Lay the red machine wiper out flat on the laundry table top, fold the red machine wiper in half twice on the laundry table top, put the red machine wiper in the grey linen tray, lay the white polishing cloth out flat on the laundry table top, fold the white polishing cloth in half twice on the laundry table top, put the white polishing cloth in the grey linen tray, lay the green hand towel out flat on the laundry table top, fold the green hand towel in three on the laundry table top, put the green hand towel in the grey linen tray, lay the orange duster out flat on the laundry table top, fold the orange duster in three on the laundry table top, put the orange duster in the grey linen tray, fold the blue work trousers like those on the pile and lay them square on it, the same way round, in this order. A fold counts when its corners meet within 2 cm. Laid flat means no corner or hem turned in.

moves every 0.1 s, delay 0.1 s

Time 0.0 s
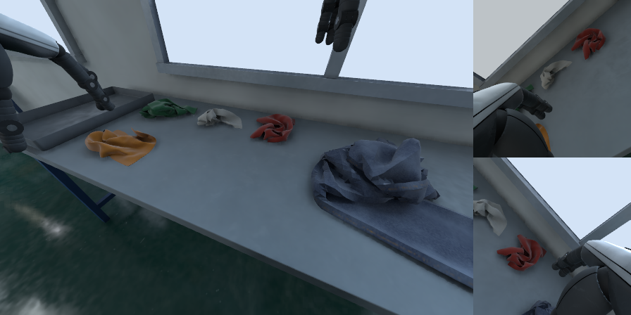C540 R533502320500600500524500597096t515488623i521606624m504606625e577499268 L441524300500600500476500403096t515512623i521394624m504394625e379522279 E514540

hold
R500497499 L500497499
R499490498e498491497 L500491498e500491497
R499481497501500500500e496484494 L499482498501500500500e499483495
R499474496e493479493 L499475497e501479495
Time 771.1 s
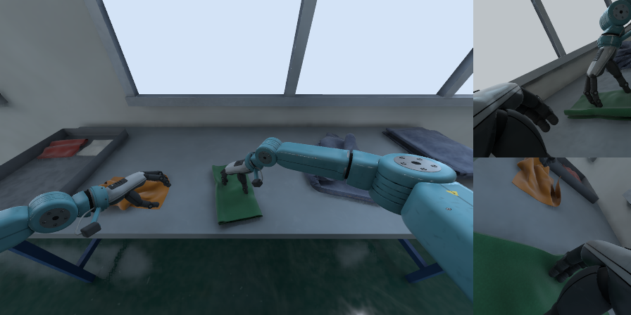C540 R498618349499600500410499544078t516500626i520591626m504594626e578555298 L440601327549583526464546419052t515487624i521420626m504420626e367556239 E500540

R501502498500480500500i500502500
R500503497500480500500t499497499
R500502497500480500500
R501502497500480499500
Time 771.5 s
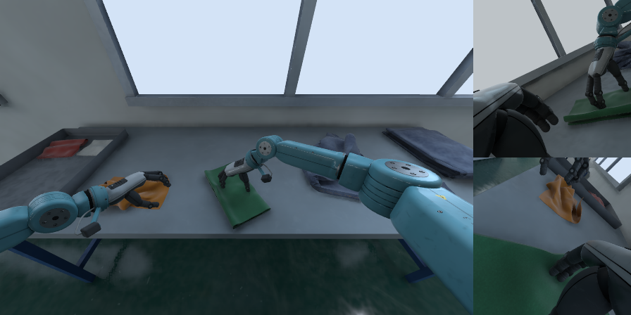C540 R498618348499600500401499514083t516496625i520594626m504596626e574559298 L440601327549583526464546419052t515487624i521420626m504420626e367556239 E500540

R501502498499480499500
R500502497499480500500t499499500e481499502
R500502494500481500500m500501500
R500502492500482500500i501501500
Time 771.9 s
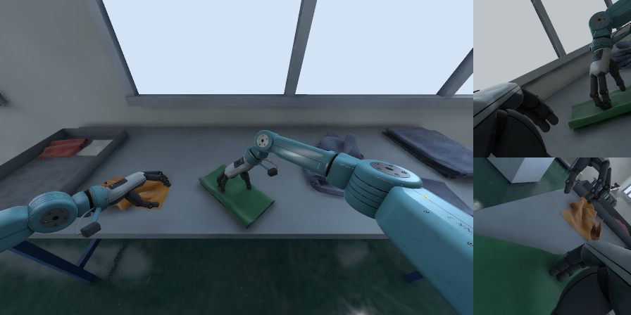C540 R499618346499600500401499486085t515495625i520594626m504596626e567560299 L440601327549583526464546419052t515487624i521420626m504420626e367556239 E500540

R500502491500482500500t500501500i501499500
R500501491500482500500t500504501i500498500m501499500
R500501490500482499500t500505501i500497500
R500502490500482499500
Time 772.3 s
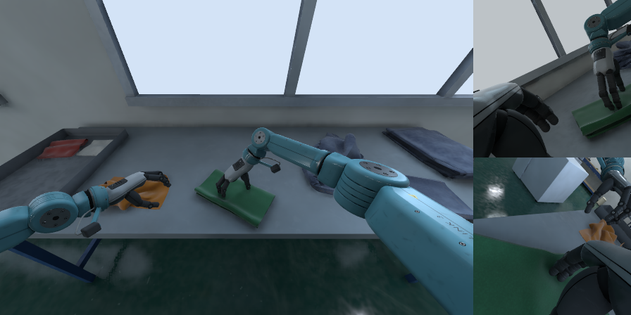C540 R499618343499600500406499465084t515496625i521593626m504596626e563560299 L440601327549583526464546419052t515487624i521420626m504420626e367556239 E500540

R500502490500482500500t500502500i500499500
R500501491500483500500t500500499m500501500
R500502491500483500500t500499500i500501500
R500502491500482499500
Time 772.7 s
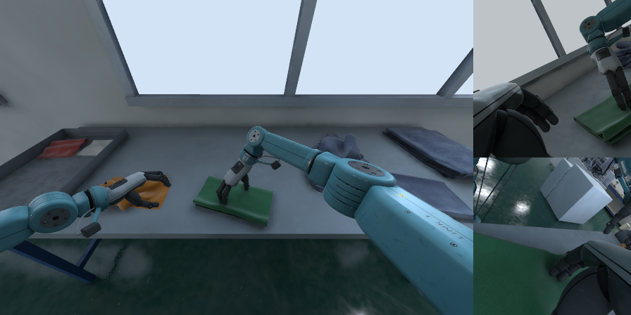C540 R499618339499600500418499443082t515497625i521592626m504595626e557560300 L440601327549583526464546419052t515487624i521420626m504420626e367556239 E500540

R500501490500482499500
R500501491500483500500t500501500
R500501494499489500500
Rt500502500i501499500
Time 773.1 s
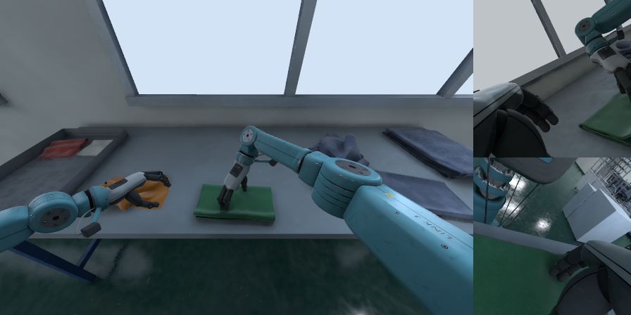C540 R499618336499600500433499426084t515495625i521593626m504595625e551559299 L440601327549583526464546419052t515487624i521420626m504420626e367556239 E500540

Rt500501500
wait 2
Ri500500499
R501502496t499500500
R501502488
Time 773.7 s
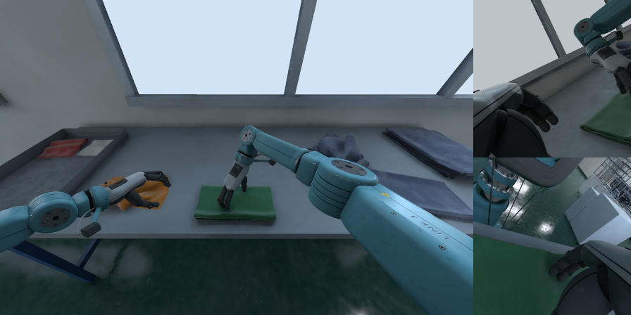C540 R498618336500600499434499425084t515495625i521593625m504595625e549559299 L440601327549583526464546419052t515487624i521420626m504420626e367556239 E500540

R501502481e530504502
R501502479t501501500e529503501
R501502478500501500500e525504499
R501502478e522505497
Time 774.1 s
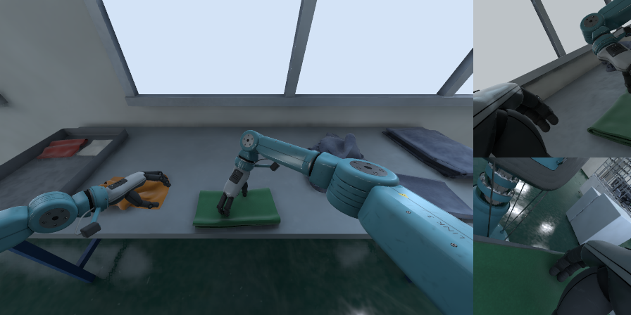C540 R499618327500600500434500425085t514494624i521593625m504595625e562560299 L440601327549583526464546419052t515487624i521420626m504420626e367556238 E500540

R501501479e519504498
R500502480m500499500
R500502484
R500502491
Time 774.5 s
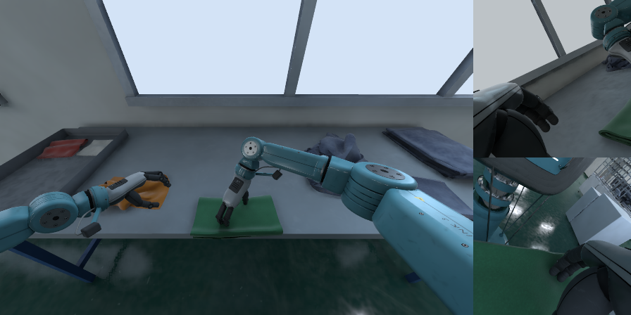C540 R499618320500600500433500425084t515494624i521593625m504594625e567561299 L440601327549583526464546419052t515487624i521420626m504420626e367556238 E500540

R501497497500501500500t500502500
R502490500500503500500i500499500
R502484500500504500500
R501482500500505500500
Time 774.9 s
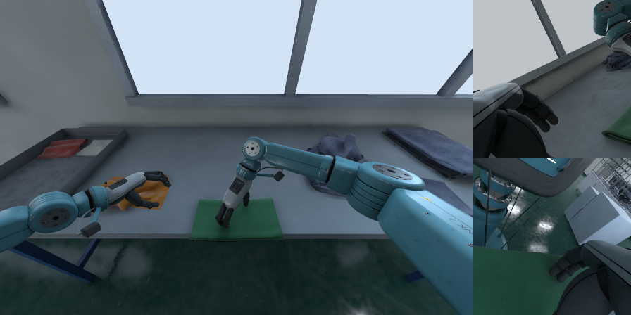C540 R499615319500600500431500427082t515496624i521592625m504594625e570561298 L440601327549583526464546419052t515487624i521420626m504420626e367556238 E500540

R503484500498508501500i500500501 L501501498501500500500t500501500i500499500m501499500
R506489500497513502500i500502501m500502500 L504502496503500499500
R509494500496516503500i500505500m500503500 L506502494504500498500t500502500i500498500m500499500
R510496499495518503500m500503500e525500493 L507502493504500498500t500501500m500499500
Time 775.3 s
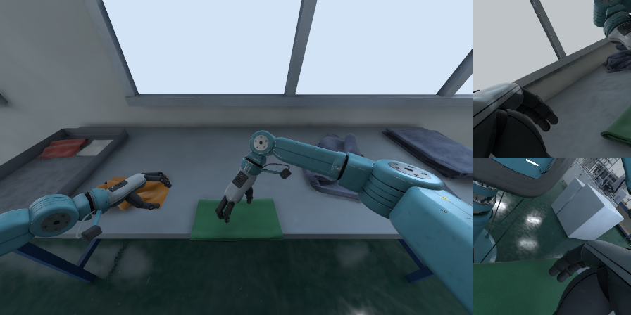C540 R501610319498600498422497438083t515496624i521594626m504595625e575559298 L441602326550582528465549420053t515487624i521420626m504419626e367556238 E500540

R510495499495518503500 L507502493503500498500t500502500i500498500m500498500
R510495500495518503500 L507502493503500498500t500501500
R510496500495518503500 L506502493504500498500t500502500
R510495500495518503500 L506502494504500499500t500501500i500499500
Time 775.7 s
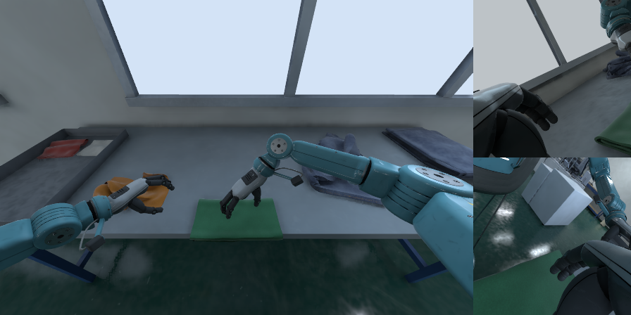C540 R505608318492599492408490461086t515496624i521597625m504597625e586560295 L444603323552579532466554423056t515489624i521418626m504417625e367560235 E500540

R510495499495517503500t500501500m500499500 L506502494504500499500t500501500i500498500m500499500
R510495499495517503500 L506502494504500498500t500501500
R510496499495518503500i500499500 L506502493504500498500t500502500m500498500
R510495499496518503500 L506502493503500499500
